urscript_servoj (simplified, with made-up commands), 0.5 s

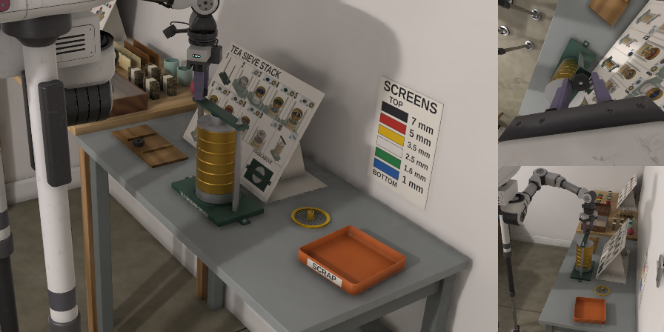R joints -84 112 93 112 71 80 -159, 647 204 257, 0 0 -100, 73 68 0, 39. Torso joints 683. Base. Camera -329 -1234 959, 55 70 -46, 80 -60 5
servoj([-1.4596, 1.9466, 1.6212, 1.9542, 1.2378, 1.3883, -2.7756])
rq_move(165)
set_torso([0.683])
set_base([0.000, 0.000, 0.0000])

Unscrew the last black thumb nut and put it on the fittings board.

servoj([-1.4603, 1.8922, 1.5840, 1.9514, 1.2695, 1.4394, -2.2689])
